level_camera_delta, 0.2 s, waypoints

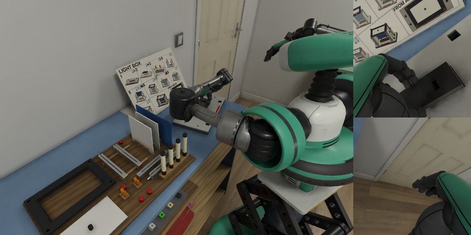R 516 422 1027, 0 100 0, -48 0 88, 96, tips 15 -12 123, 21 106 124, 4 106 125, -13 107 122, -28 104 102. L 135 620 933, 0 100 0, 91 0 -42, 37, tips 15 -20 124, 24 -72 125, 7 -72 125, -10 -42 56, -22 -42 51. Base. Camera 1554, 0 60 80, 100 1 0

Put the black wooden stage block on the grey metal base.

R500500500 L499500501500500500485t504462486i498519495m499520493r500501501l500500500 B500500500
